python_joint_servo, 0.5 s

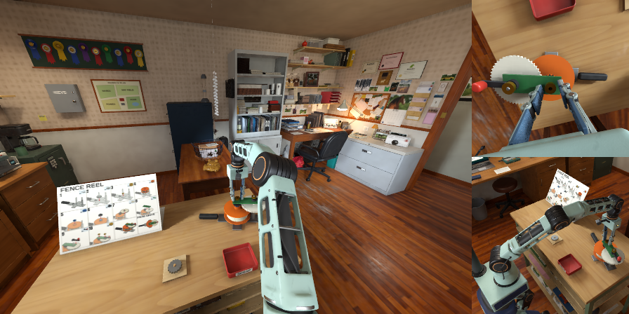R joints 30 51 28 56 -22 77 0, 641 -191 158, 0 0 -100, 12 99 0, 37. Torso joints 330. Camera 5 98 683, 84 -37 -39, -40 -92 0
arm.servo_j([0.529, 0.895, 0.486, 0.981, -0.383, 1.343, -0.004])
arm.gripper.move(0.037)
torso.move(0.330)

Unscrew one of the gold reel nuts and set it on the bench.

arm.servo_j([0.447, 0.869, 0.304, 0.983, -0.237, 1.320, 0.946])
